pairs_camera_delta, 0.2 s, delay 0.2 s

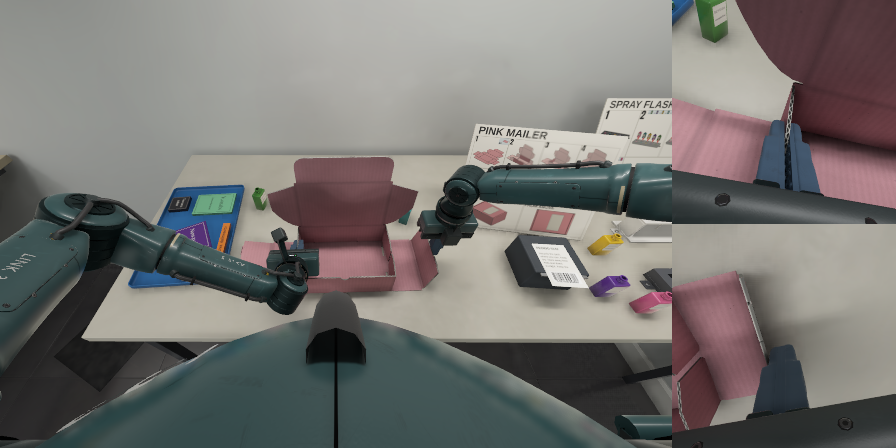R 242 63 644, 0 64 77, 100 -2 1, 0. L -96 54 669, -3 -34 94, 100 -3 3, 2. Base. Head 0 50. Camera 599, 0 -64 -76

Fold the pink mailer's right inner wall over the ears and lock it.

R: position x=-10 y=-6 z=-7 rotation rx=+0.8 ry=-11.4 rz=+9.8 grip=+51 | L: position x=-1 y=+6 z=+6 rotation rx=+1.5 ry=+0.0 rz=+0.3 grip=-2 | base forward=+0 left=+0 turn_left=+0.0 | head pan=+0.1 tilt=+0.0
